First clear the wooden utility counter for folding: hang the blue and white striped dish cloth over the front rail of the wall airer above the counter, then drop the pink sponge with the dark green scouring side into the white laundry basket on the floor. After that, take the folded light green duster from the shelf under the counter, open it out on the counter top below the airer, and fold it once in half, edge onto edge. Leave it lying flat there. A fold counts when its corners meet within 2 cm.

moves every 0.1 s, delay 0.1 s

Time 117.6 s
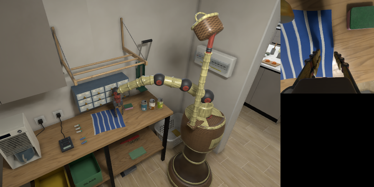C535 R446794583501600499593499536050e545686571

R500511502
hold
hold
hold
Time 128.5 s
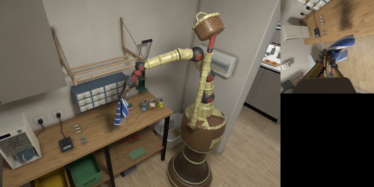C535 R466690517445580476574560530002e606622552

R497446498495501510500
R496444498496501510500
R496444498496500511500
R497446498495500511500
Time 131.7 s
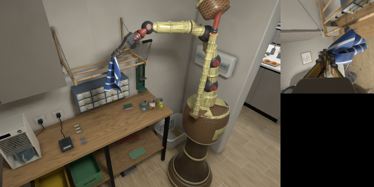C535 R462607515423554467551584519002e618586555

R502477500e494480499
R503478499e494480499
R503477499e494480499
R503476499e494480499
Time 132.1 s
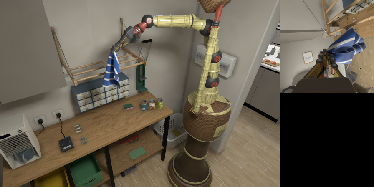C535 R462598515423554467551584519002e618576555

R503475500e493480499
R502476500e493480499
R502477500e493480499
R502479499e494480499
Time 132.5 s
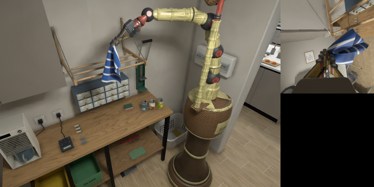C535 R462588515423554467551584519002e618567555

R503484499e494481499
R503489499e494488499
R503494500
hold
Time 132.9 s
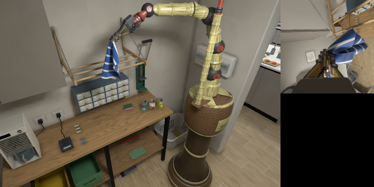C535 R462583515423554467551584519002e619558555

hold
hold
hold
R503497499
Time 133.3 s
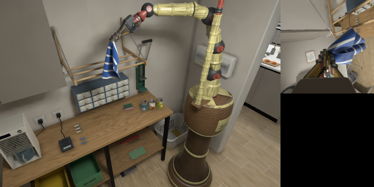C535 R461583516423554467551584519002e618558555

hold
hold
hold
hold
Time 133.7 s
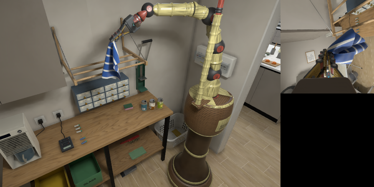C535 R462583515423554467551584519002e619558555

hold
hold
hold
hold
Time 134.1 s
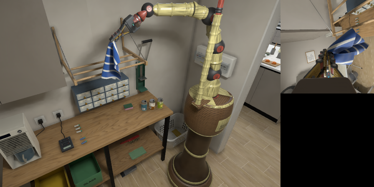C535 R462583515423554467551584519002e619558555

hold
hold
hold
hold
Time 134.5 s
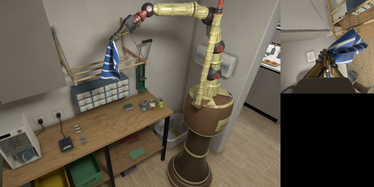C535 R462583515423554467551584519002e619558555

hold
hold
hold
hold
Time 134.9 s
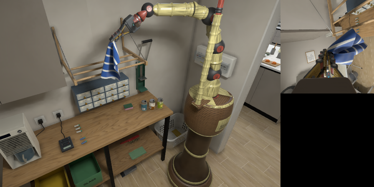C535 R462583515423554467551584519002e619558555

hold
hold
hold
hold
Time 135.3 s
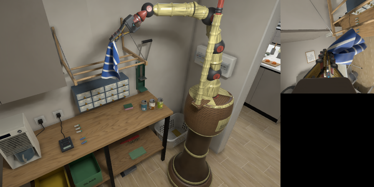C535 R462583515423554467551584519002e619558555

hold
hold
hold
hold
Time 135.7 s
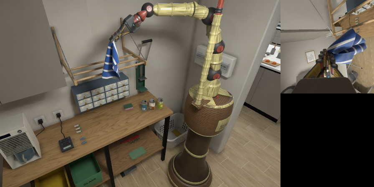C535 R462583515423554467551584519002e619558555

hold
hold
hold
hold
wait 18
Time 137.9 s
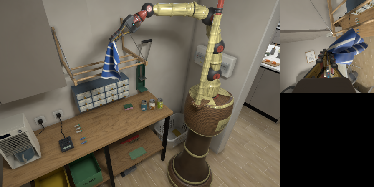C535 R462583515423554467551584519002e619558555

hold
hold
hold
hold
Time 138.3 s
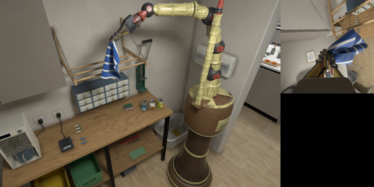C535 R462583515423554467551584519002e619558555

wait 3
R496495511499500501500
R488492522499500503500
R482491531499500504500
R480491535498500504500
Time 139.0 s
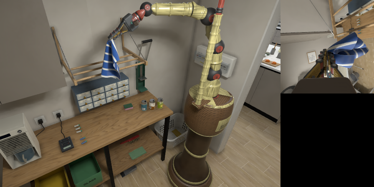C535 R458581521421552467549585518002e617559556

R480490536498500504500
R481489535498500504500
R482488534499500505500
R482489534499501505500
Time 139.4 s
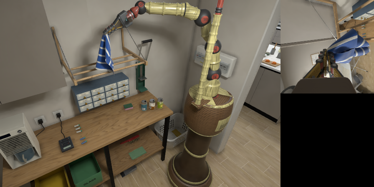C535 R447577537419547465544588515002e609561560

R482495533498501505500
R483504531498500504500
R490522520499500503500
R497536508
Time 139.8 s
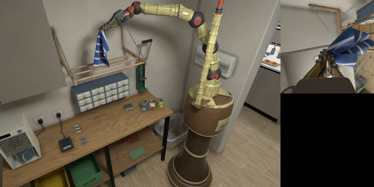C535 R438578551417541464539591513002e601565564

R503544500
R505542497
R505543497
R503544499
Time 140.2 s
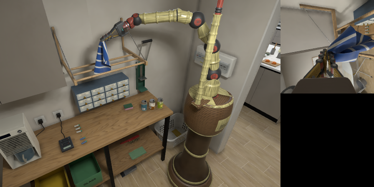C535 R438597552416540464538591513002e602566565

R503545499
R505543496501500499500
R513537483502500496500
R522528470503500493500
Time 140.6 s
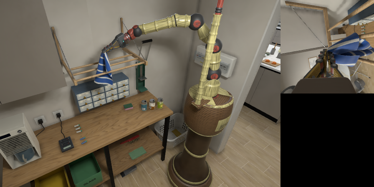C535 R439617550416542465540591514002e600569565

R529519460504500491500
R531516456504500489500
R528523459505500488500
R523533466505500488500
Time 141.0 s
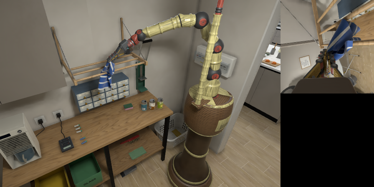C535 R451627533423555467552584519002e606565559

R517542474504500488500
R514546481504500489500
R509545490504499490500
R505539498503499491500
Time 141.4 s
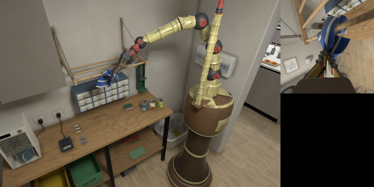C535 R457646523433569472565572524002e604565554

R503531503503500493500
R501523505502500495500
R501511503501500497500
hold
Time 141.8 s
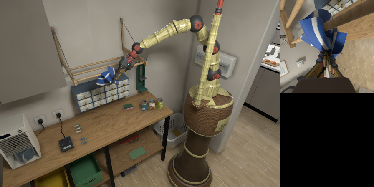C535 R456659524440576475571565527002e597569553

hold
R503498499
hold
hold
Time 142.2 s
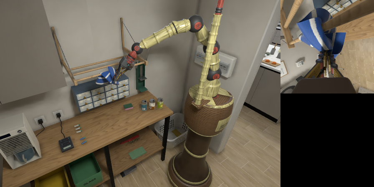C535 R457660524441576475572564527002e596569553

hold
hold
hold
hold
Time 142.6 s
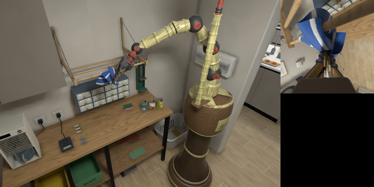C535 R456660524441577475572564527002e596569553

hold
hold
hold
hold
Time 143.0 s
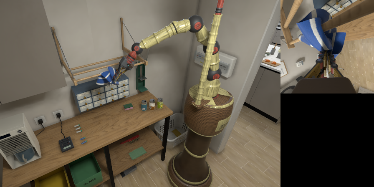C535 R456660524441576475572564527002e596569553

hold
hold
hold
hold
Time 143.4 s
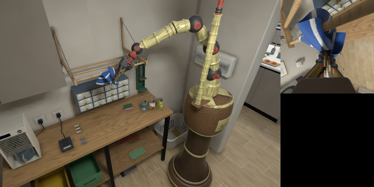C535 R456660524441576475572564527002e596569553

hold
hold
hold
hold
hold
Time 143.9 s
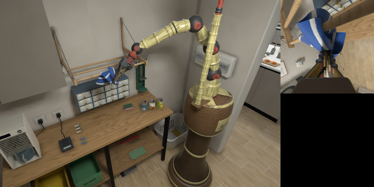C535 R456660524441576475572564527002e596569553

R503498500500500500540
R503498500500500500540
R502498500500500500540
R502498499500500500540
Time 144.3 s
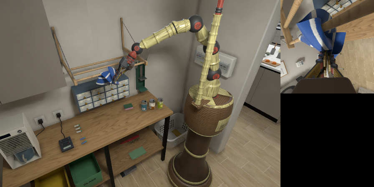C535 R457660524441577475572564527002e596569553

R502498499500500500540
R502498499500500500540
hold
hold
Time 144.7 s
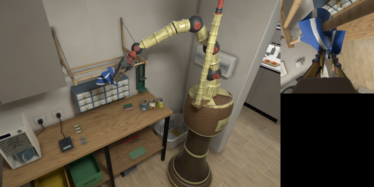C535 R456660524441577475572564527023e596569553

hold
hold
hold
hold
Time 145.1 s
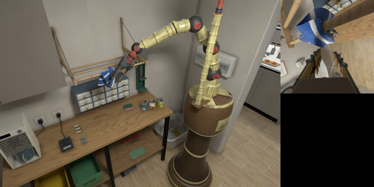C535 R456660524441577475572564527044e596569553

R506497500500500500525
R514494499
R523490497
R529487496
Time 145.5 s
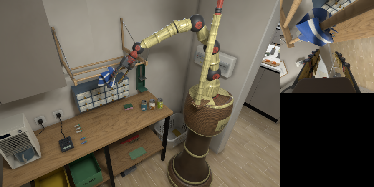C535 R459659524441577475572564527059e598568553

R529488497
R523490497
R514494498
hold
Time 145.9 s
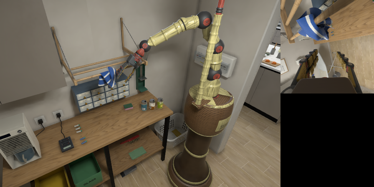C535 R471654523440576475571565527070e608564554

hold
R501499500
hold
hold
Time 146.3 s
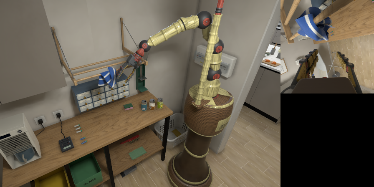C535 R470655523441577475572564527070e609563554

hold
R504497499
R503497499
hold
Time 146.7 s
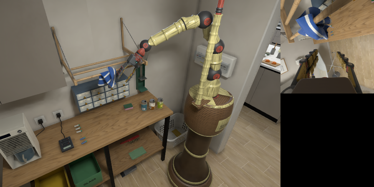C535 R471654523441577475572564527070e609563554

R502498500
hold
hold
hold
R502499500
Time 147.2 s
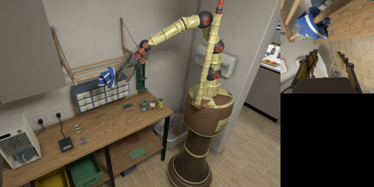C535 R471654523441577475572564527070e610563554

R502502500e493505499
R502505500e494508499
R502509499e494512499
R502511499e494516499
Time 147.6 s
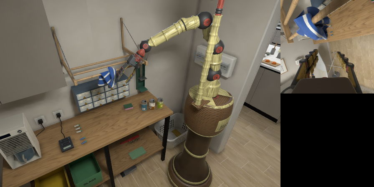C535 R471656523441577475572564527070e609564554

R503514499e495519499
R503516500e495520499
R502520500e493521499
R502522500e492521499
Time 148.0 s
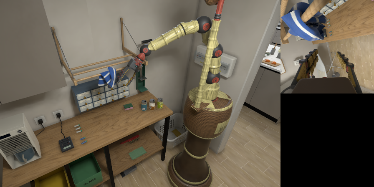C535 R471664523441577475572564527070e609571554

R502519500e493520499
R502514499e495519499
R502514499e495519499
R503515499e494519499
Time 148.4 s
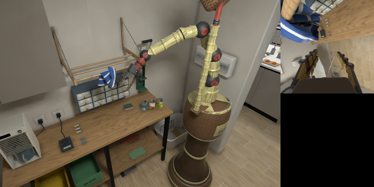C535 R471673523441577475572564527070e609579554

R502515500e494519499
R502515500e494519499
R502515500e494519499
R502515500e495519499
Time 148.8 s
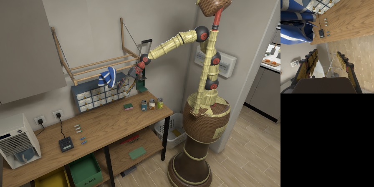C535 R471680523441577475572564527070e609586554

R502516500e495520499
R502516499e494520499
R502515499e495519499
R502513499e495519499
